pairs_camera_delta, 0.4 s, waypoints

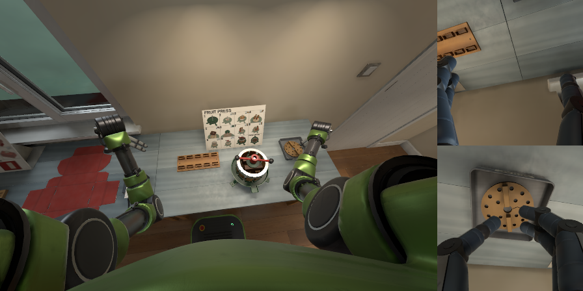R 565 -4 949, -6 46 89, -92 31 -22, 23, tips 0 -21 145, 12 19 146, -12 20 147. L -446 -4 740, 4 36 93, -97 -21 13, 126, tips 0 75 146, 12 -74 147, -12 -74 146. Base. Head -6 59. Camera 950, 0 -51 -86

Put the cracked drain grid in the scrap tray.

R: position x=-20 y=-3 z=-52 rotation rx=-0.4 ry=-0.2 rz=+0.0 grip=+1 thumb thumb_x=+0 thumb_y=-1 thumb_z=+0 index index_x=+0 index_y=+0 index_z=+0 middle middle_x=+0 middle_y=-1 middle_z=+0 | L: position x=+0 y=+0 z=+0 rotation rx=+0.0 ry=+0.1 rz=+0.0 thumb thumb_x=+0 thumb_y=+0 thumb_z=+0 index index_x=+0 index_y=+1 index_z=+0 middle middle_x=+0 middle_y=+0 middle_z=+0 | base forward=+0 left=+0 turn_left=+0.0
